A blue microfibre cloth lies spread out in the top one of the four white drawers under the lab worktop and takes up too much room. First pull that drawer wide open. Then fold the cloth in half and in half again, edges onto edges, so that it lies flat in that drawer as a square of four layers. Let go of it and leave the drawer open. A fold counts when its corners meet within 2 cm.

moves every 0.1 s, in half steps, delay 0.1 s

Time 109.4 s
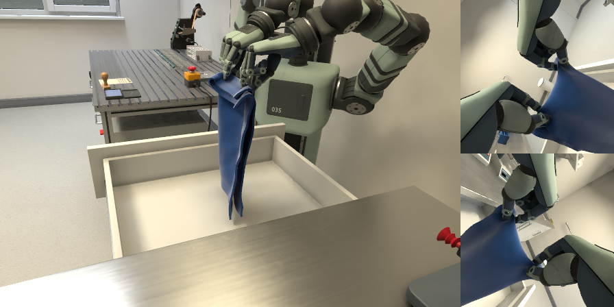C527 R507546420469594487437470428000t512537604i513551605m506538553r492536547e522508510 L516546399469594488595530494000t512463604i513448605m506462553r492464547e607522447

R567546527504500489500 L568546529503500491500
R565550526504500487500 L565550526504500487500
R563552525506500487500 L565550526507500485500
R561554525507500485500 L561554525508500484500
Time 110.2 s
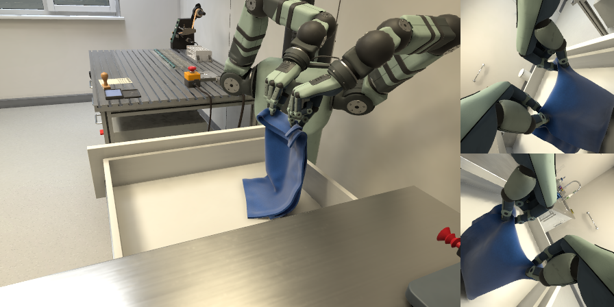C527 R534568430488599495433488427000t512537604i513551605m506538553r492536547e525509508 L544568409488599495599512496000t512464604i513449605m506462553r492464547e630522452

R543562517508500484500 L542560518506502483500
R533550513504500487500 L533550513504500487500
R522534510503500491500 L522534510503500491500
R510516508 L510516508502500494500
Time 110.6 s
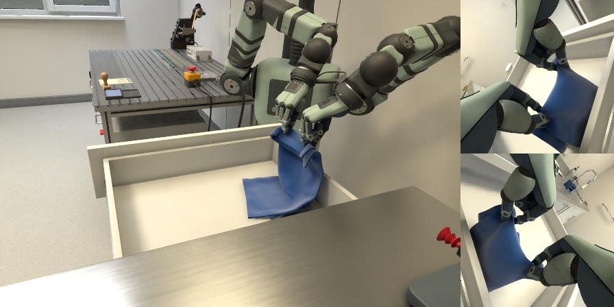C527 R543580433499600499432498427000t512537604i513551605m506538553r492536547e524511504 L552580412498600499600502496000t513464604i513449605m506462553r492464547e634523453

R503506505 L503504505
hold
hold
hold
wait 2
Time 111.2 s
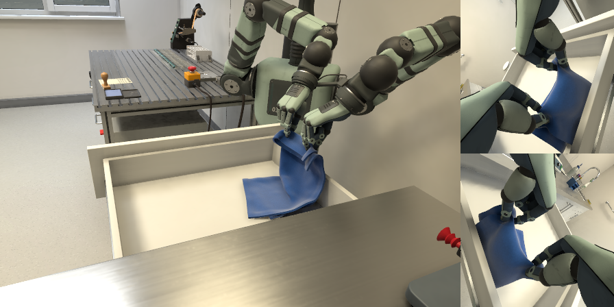C527 R544581433500600500432500427000t512537604i513551605m506538553r492536547e524512503 L553581412500600500600500496000t513464604i513449605m506462553r492464547e634523453

L497496503
hold
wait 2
R492482499499500502500 L492484499499500502500
R482464496498500506500 L484466497498500506500
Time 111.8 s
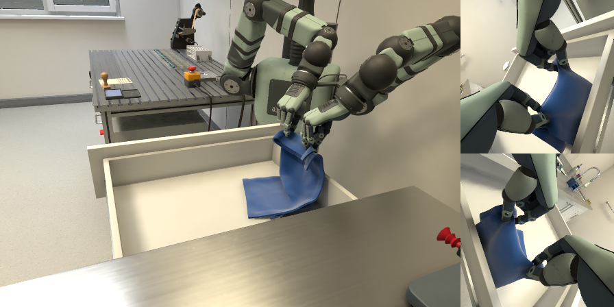C527 R544581433500600500432500427000t512537604i513551605m506538553r492536547e524512503 L553581413500600500600500496000t513464604i513449605m506462553r492464547e634522453

R474446495497498509500 L474448495495500509500
R468434494494498511500 L466436495494500511500
R457424490493500515500 L457424490493500515500
R446418484492500516500 L448418485492500516500
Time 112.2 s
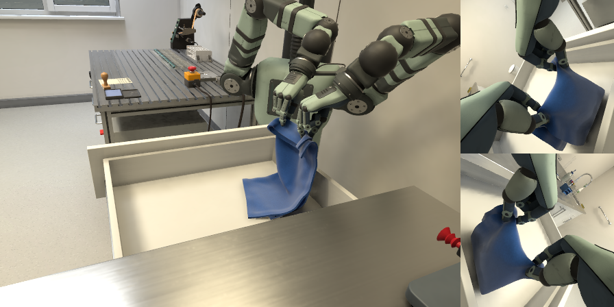C527 R539572432494600497433494426000t512537604i513551605m506538553r492536547e525510507 L548572411494600497600506496000t513464604i513449605m506462553r492464547e632521453

R437420481494500519500 L437420481492500518500
R427426478491500520500 L428428476494500519500
R418436474491500520500 L418438473493500521500
R415446471491500520500 L415444471491500520500
